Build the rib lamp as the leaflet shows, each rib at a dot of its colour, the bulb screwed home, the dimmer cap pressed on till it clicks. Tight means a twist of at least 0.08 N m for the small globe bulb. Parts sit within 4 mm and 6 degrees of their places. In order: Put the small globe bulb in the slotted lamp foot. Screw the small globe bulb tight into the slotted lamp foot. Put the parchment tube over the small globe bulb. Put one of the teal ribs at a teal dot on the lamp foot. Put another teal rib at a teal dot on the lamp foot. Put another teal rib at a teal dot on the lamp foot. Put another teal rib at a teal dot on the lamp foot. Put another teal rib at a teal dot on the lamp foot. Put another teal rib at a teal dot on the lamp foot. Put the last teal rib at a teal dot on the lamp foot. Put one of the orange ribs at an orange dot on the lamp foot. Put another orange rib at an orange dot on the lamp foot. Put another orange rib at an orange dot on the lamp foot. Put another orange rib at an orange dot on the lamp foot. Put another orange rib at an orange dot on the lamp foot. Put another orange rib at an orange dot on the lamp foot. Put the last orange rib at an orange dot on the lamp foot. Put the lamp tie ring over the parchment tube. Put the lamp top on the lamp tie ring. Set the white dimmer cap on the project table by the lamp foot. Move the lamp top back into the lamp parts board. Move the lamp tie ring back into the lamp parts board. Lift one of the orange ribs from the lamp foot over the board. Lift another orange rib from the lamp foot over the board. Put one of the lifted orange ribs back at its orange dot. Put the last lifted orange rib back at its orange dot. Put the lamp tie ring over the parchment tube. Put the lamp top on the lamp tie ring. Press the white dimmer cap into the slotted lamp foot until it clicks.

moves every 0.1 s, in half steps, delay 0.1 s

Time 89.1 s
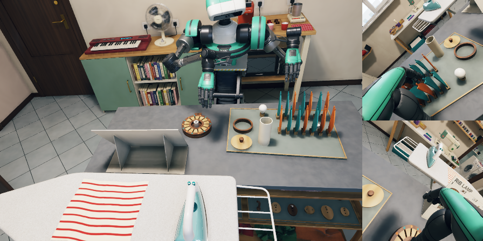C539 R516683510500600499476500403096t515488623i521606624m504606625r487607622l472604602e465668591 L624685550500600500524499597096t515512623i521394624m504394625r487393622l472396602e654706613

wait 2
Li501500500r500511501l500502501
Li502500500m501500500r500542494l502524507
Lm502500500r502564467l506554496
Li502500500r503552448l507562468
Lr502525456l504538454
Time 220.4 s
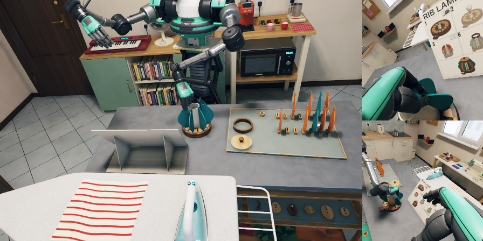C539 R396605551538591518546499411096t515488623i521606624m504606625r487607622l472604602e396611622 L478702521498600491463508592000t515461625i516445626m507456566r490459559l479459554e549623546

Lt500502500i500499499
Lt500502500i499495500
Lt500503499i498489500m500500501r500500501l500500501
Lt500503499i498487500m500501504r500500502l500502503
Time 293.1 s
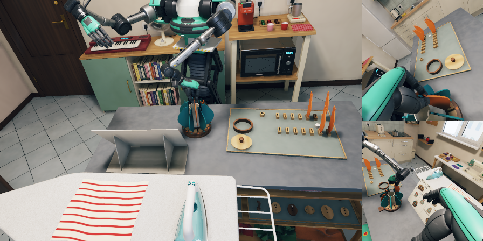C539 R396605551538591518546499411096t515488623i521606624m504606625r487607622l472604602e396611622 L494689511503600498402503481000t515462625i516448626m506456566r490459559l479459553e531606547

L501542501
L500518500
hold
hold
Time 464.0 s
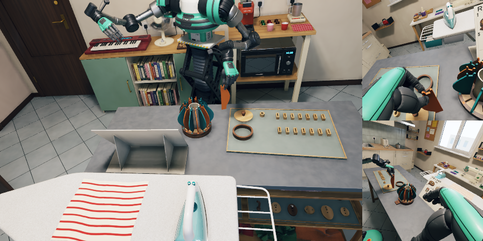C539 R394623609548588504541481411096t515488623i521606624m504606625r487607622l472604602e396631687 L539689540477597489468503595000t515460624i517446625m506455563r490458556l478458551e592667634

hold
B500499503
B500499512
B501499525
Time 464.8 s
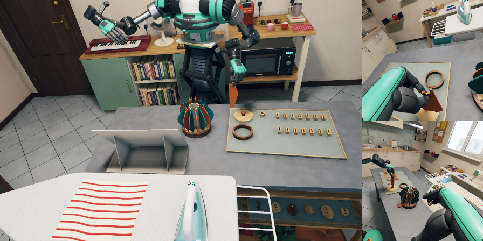C539 R403623593547588511554481418096t515488623i521606624m504606625r487607622l472604602e393631670 L556689546479597486454503589000t515459624i517446625m506455563r490457556l478458551e595667646

B502499576
B502499580
B502498581
B502499579
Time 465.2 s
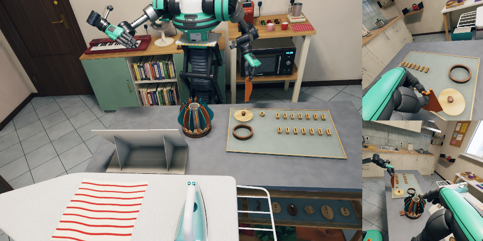C539 R421623571543588521571481432096t515488623i521606624m504606625r487607622l472604602e394631644 L581689559482597482435503576000t515459624i517446625m506455563r490457556l478458551e596667666

B502499574
B502499567
B502499559
B501500548
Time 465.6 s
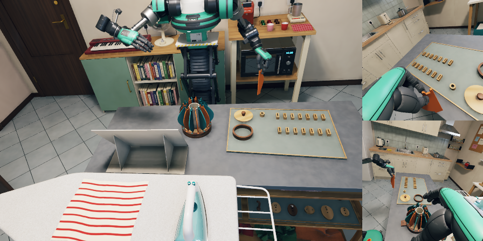C539 R440623555538588529583481447096t515488623i521606624m504606625r487607622l472604602e400631622 L599689575486597479422503562000t515459624i517446625m506455563r490457556l478458551e594667682

B501500535
Lt503489496r500499500 B500499521
B500499509
hold
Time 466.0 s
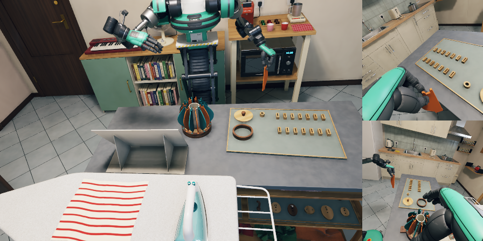C539 R448623550536588532586481453096t515488623i521606624m504606625r487607622l472604602e403631614 L605689581488597478418502556000t515459624i517446625m506455563r490457556l478458551e592667688

hold
hold
hold
hold
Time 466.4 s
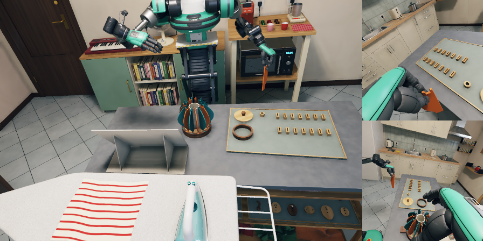C539 R447623550536588531586481453096t515488623i521606624m504606625r487607622l472604602e403631614 L605689581488597478418503556000t515459624i517446625m506455563r490457556l478458551e592667688

Ri499500500m500490500r500497501
Ri497500500m500466493r500476499l501488505
Ri495500500m501445471r501442481l504457504
Ri495500500m502451457r502440455l507437481
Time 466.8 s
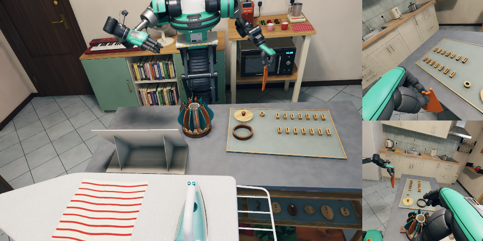C539 R447623551536588531586481453085t515488623i518606624m504571617r487578620l473588608e403631614 L605689581488597478418503557000t515459624i517446625m506455563r490457556l478458551e592667688

Rm502472461r503461449l506449456
Rm501492479l503477457
Rm500498492r501499488l500498475
Rm500500495r500500497l500501494
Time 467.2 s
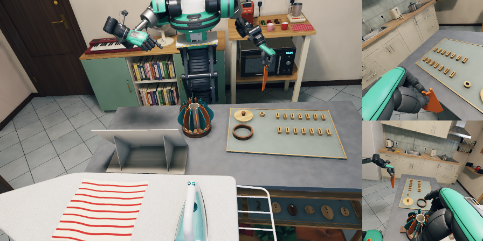C539 R447623551536588531586481453072t515488623i515605624m506544578r490539570l479538563e403631614 L605689581488597478418503557000t515459624i517446625m506455563r490457556l478458551e592667688

Rr500501496l500501496
R503502500500502500500t500503501i500497501 L500500497
R510514498499516501500r500500498l501500498 L501502487503494506500
R518532498499534504500i500492502 L501502476507490513500
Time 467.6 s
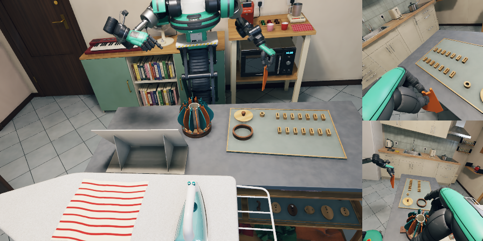C539 R448624550537588531585481452070t515489623i515604624m506544575r490540566l478539560e403632614 L605689581488597478417502556000t515459624i517446625m506455563r490457556l478458551e592667688

R530550498499552507500t500505501i500494501 L501502467510488515500
R535560498499564507500t500507501i500493501 L499504466510488515500
R541564498499570507500i500495500 L501504467509486517500
R542564499500570508500t500506500i500494500 L501504467509486517500
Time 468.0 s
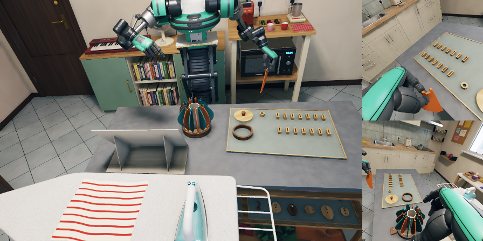C539 R455636549542590512557485419058t515496625i515595626m506544575r490540566l479539560e395640629 L605690574477596483413488547000t515459624i517446625m506455563r490457556l478458551e594672674

R545564499500570508500t500509500i500497500 L502504466507486515500
R544564497500570508500t500510500i500495500 L502506466507486515500
R545564496500570508500t500510500i500490500 L502506466506486517500
R544564495503568508500t500509500i500490500 L502504466506488517500
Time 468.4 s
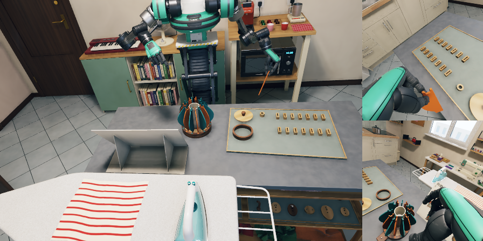C539 R464649548537592493512488401044t515507625i515588626m506544575r490540566l479539560e393644636 L605691567468593485411475537000t515459624i517446625m506455563r490457556l478458551e593674662

R544564495504570507500t500509500i500490500 L502504466506488517500
R545564493504570507500t500509500i500490500 L501504467506486517500e500498450
R545564493504570507500t500508500i500489500 L501506467506486517500
R545564493506570508500t500508500i500494500 L501506467505486518500
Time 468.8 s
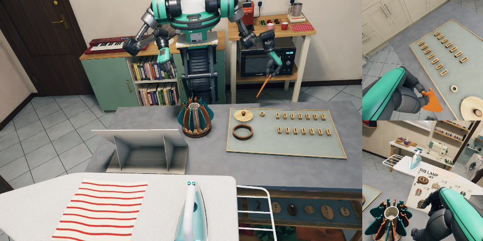C539 R472662546528594480465491407027t515518625i515574626m506544575r490540566l479539560e406653628 L604692560458589485411463527000t515459624i517446625m506455563r490457556l478458551e593674652

R545566493507572507500t500510500i500494500 L501506467505486518500
R545566493509570505500t500511500i500492500 L502504469503486517500
R542570493507564504500i500490500 L502504469503486517500
R535574495507556504500t500511497i501487497m500500499r500501499l500501499 L502504469503486517500
